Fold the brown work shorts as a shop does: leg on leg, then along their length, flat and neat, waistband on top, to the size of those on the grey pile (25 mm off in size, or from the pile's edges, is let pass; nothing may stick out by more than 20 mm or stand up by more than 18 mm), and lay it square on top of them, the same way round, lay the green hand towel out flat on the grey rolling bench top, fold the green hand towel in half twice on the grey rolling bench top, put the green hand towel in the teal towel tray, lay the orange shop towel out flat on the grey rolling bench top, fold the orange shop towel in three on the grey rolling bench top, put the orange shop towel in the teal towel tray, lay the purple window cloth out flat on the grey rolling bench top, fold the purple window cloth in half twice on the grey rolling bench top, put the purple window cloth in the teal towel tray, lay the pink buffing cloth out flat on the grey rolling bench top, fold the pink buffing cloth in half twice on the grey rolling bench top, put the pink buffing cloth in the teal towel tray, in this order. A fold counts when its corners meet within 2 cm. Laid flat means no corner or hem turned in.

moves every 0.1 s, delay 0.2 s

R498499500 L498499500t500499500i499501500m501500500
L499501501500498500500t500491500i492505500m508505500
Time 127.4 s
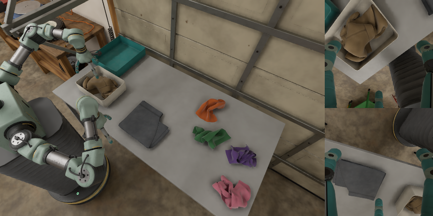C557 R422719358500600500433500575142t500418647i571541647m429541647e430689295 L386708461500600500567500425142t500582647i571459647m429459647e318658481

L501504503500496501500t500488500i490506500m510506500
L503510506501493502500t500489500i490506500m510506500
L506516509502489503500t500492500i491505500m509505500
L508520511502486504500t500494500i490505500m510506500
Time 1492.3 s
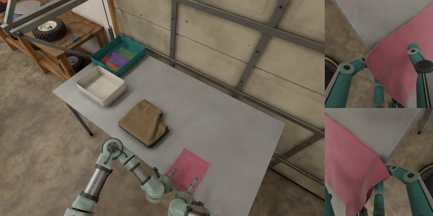C557 R537782290529587540450550429074t500397636i514508647m486508647e565687236 L511782309529587541550450571049t500565654i514492647m486492647e443707326

Rt500508505 Lt500489501
Rt500509505 Lt500489501
Rt500510505 Lt500489501
Rt500510505 Lt500489500
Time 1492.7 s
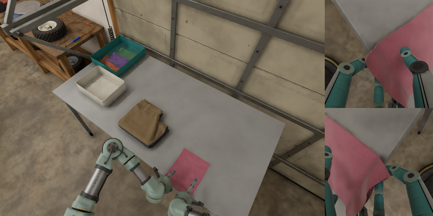C557 R537782290529587540450550429068t500407642i514508647m486508647e565687236 L511782309529587541550450571040t500551656i514492647m486492647e443707326

Rt500510504 Lt500489500
Rt500510504 Lt500489499
Rt500510504 Lt500490499
Rt500511503 Lt500490499
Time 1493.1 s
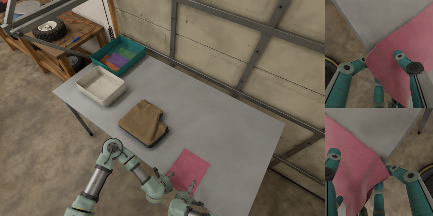C557 R537782290529587540450550429059t500420648i514508647m486508647e565687236 L511782309529587541550450571030t500537656i514492647m486492647e443707326

Rt500511503 Lt500490498
Rt500511503 Lt500490498
Rt500511502 Lt500490498
Rt500511502 Lt500490497
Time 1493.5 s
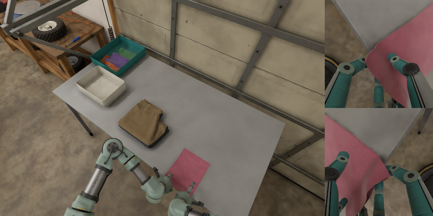C557 R537782290529587540450550429051t500432652i514508647m486508647e565687236 L511782309529587541550450571023t500526654i514492647m486492647e443707326

Rt500511501 Lt500492497
Rt500511501 Lt500495498
Rt500511500 Lt500495498
Rt500511500 Lt500496498
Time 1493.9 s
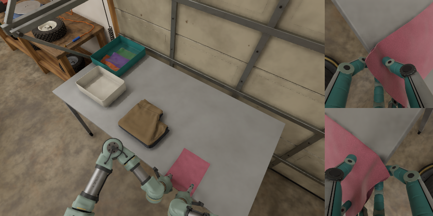C557 R537782290529587540450550429042t500446654i514508647m486508647e565687236 L511782309529587541550450571015t500515651i514492647m486492647e443707326

Rt500511500
Rt500511499 Lt500497498
Rt500511499 Lt500497498
Rt500533493i495497500m505497500 Lt500491498i496503500m505503500
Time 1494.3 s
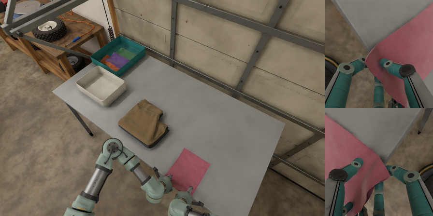C557 R537782290529587540450550429033t500459654i514508647m486508647e565687236 L511782309529587541550450571012t500511649i514492647m486492647e443707326

Rt500528493 Lt500493499
Rt500523494m506497499 Lt500493499i496503500
Rt500511497i495497499m506496499 Lt500498498i495504499m506504499
Rt500507499i495497500m506497499 Lt500498498i494505499m507505499
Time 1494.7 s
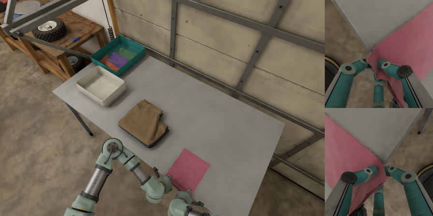C557 R537782290529587540450550429005t500491647i510506647m490506647e565687236 L511782309529587541550450571007t500506648i512492648m488492648e443707326

Rt500502498m506496499
Rt500502498i494495499m503497498 Li493504498m503503498
Rt500506497i496496497m504497497 Lt500495498i495503497m506504497
Rt500510496i492495495m508495495 Lt500491496i491505495m510507494
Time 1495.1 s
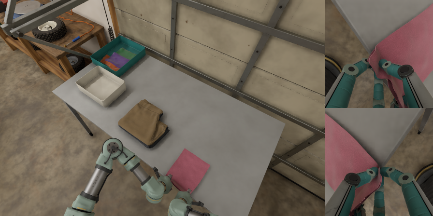C557 R537782290529587540450550429003t500490648i508505649m492505648e565687236 L511782309529587541550450571005t500508648i510494649m490494649e443707326

Rt500514494i488493492m512492493 Lt500488494i487508492m515509492
Rt500514493i486491491m514490491 Lt500487493i485509491m516510490
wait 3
R502496500499500501500 L501496501499500501500
R504492501498500502500 L503492503498500502500
R508487504497500503500 L506486506497500503500e499490499
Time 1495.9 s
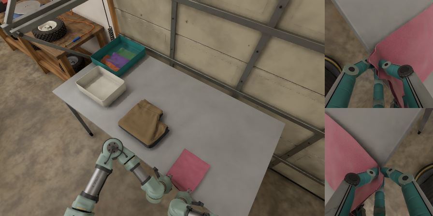C557 R537782290529587540450549429002t500492648i507507648m493506648e565687236 L511782309529587540550450571004t500507648i509494648m491494648e443707326

R510483506495500504500 L508482508495500504500
R513480509493500505500e502487489 L509479511493500505500
R514478512492500506500 L510479513492500506500
R515479514492500506500 L511480516492500506500
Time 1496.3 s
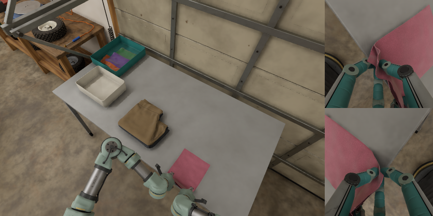C557 R540777293525590535448543426002t500492648i508507648m493506648e567683232 L514776312525590535553457574004t500507648i509494648m491493648e442703326

R516479515491500506500 L512480518491500506500
R517480515491500506500 L512480519491500507500
R517480515491500507500 L512479519491500507500
R516479515491500507500 L512479518491500507500
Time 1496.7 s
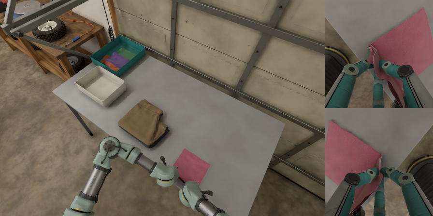C557 R545770298518595525445530422002t500493648i507506648m492506648e567681230 L519770318517595525556470578004t500507648i509494648m491493649e443699325

R516479515490500507500 L512480517491500507500
R514480515491500506500 L511482517491499507500
R513484513491501506500 L509484515492499506500
R510488511493501505500 L506487513493499505500
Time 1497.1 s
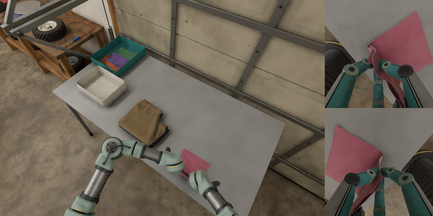C557 R550763304509599513443516419002t500493648i507506648m493506648e565681233 L523763324509599513558484580004t500507648i509494648m491493649e448696322

R508491507495500504500 L503490509495500503500
R504495503 L501494506
R502497500499500500500
L498498501
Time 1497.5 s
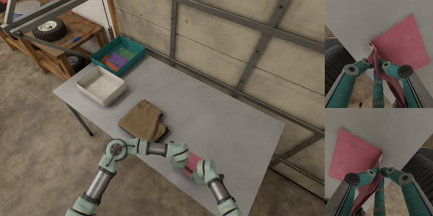C557 R553760308503600506443507418002t500493648i507506648m493506648e563683236 L526759327505600505558493581004t500507648i509494648m491493649e452695320

hold
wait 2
L499500500500499501500
R501499497499500500500 L499501500500499502500
R502499497498501500500 L500502500
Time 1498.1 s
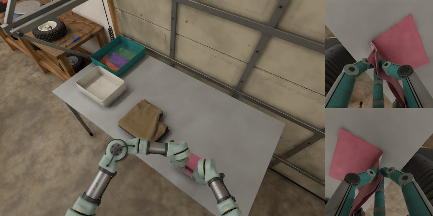C557 R553759308503600506442507419002t500493648i507506648m493506648e562683236 L526759327505600505558493581004t500507648i509494648m491493649e452695320

L500502500500499502500
hold
L498500500
hold
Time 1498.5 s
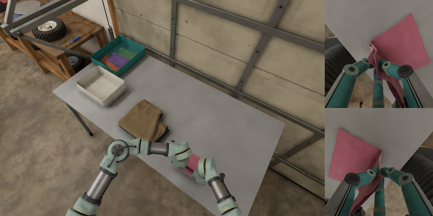C557 R553759307503600504442505419002t500493648i507506648m493506648e562683237 L526760327503600505558494582004t500507648i509494648m491493648e454695319

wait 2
R500499497 L497500499 B501500500
R499499496 L496500498 B503500500
R498499494 L495500497 B504500500
R497499494 L495500497 B505500500
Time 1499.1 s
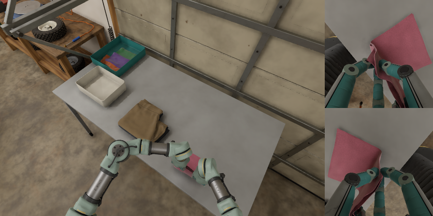C557 R553759307503600504442505419002t500493648i507506648m493506648e562683237 L526760327503600505558495582004t500507648i509494648m491493648e454695320

R496499492 L493499495 B507500501
R495498491 L492499493 B509500501
R495499490 L492499492 B510499500
R494500489 L491500491 B510499500
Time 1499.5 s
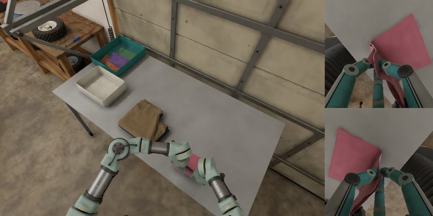C557 R553759308503600504442505419002t500493648i507506648m493506648e564682238 L526760327503600505557495582004t500507648i509494648m491493648e454695322

R493499487 L491499489500500501500 B511500501
R492499485 L489499488 B513500501
R490498485 L488499488 B514500500
R491499485 L488500488 B515499501
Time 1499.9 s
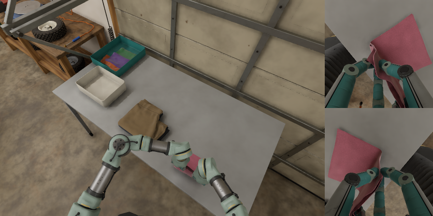C557 R553759307503600504442505419002t500493648i507506648m493506648e569680239 L526760327502600505558495582004t500507648i509494648m491493648e455694327

R491499484 L488500486500500500500 B515499501
R490499483 L487499485 B516499501
R489499482 L486499484 B517500500
R488499482 L486499484 B517500501
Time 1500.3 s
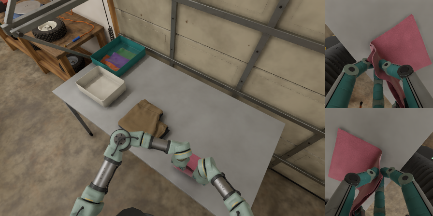C557 R553759307503600504442505419002t500493648i507506648m493506648e574678242 L526760327503600504558495582004t500507648i509494648m491493648e455694333

R489499483 L486500485 B517500501
R488500482 L486500484 B518499501
R488499481 L486499483 B518499501
R489500481e501494495 L486499483 B518499501
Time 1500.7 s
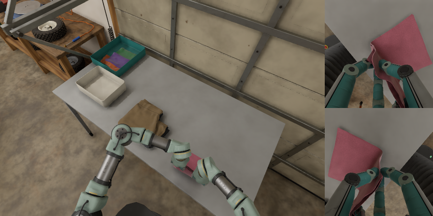C557 R553759308503600505443506418002t500493648i507506648m493506648e579676245 L526760327503600504557495582004t500507648i509494648m491493648e456693340

R489499481 L486499483 B518500501
R488498482 L485499484 B518500501
R488499482 L486500485 B517500501
R489499483 L486500485 B517499500
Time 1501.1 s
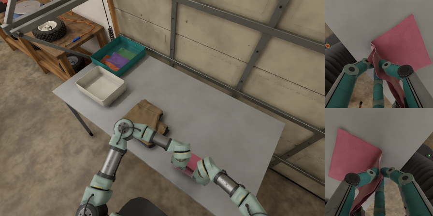C557 R553759308503600505443506418002t500493648i507506648m493506648e584674249 L526760327503600505557495582004t500507648i509494648m491493648e458693346

R490499482 L487499484 B516499500
R490500483500501500500 L488500485 B515499501
R490500484 L488500486 B515500501
R490499485 L488500487 B514500501
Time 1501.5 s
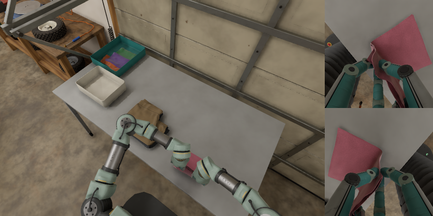C557 R553759307503600505443506418002t500493648i507506648m493506648e589672252 L526760327503600504557495582004t500507648i509494648m491493648e460692352

R491499487 L489500488 B513500501
R492499487 L489499489 B512499501
R493499487 L490499489 B511500500
R494499488 L492499491 B509500500
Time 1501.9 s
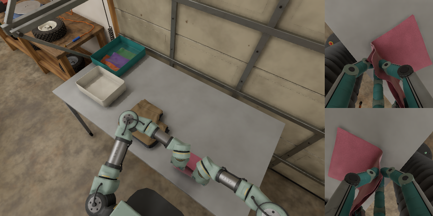C557 R552759308503600505443506418002t500493648i507506648m493506648e592671256 L526760327503600504557495582004t500507648i509494648m491493648e463692357

R495499490 L492500492 B508500500
R495499491 L493499493 B507499501
R496499493 L494500494 B506500500
R497499494 L495500496 B504500500
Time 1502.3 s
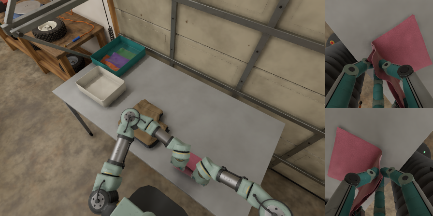C557 R552759307503600505443506418002t500493648i507506648m493506648e594671258 L525760327503600504557495582004t500507648i509494648m491493648e464692360

R498499495 L496500497 B503500500
hold
hold
hold
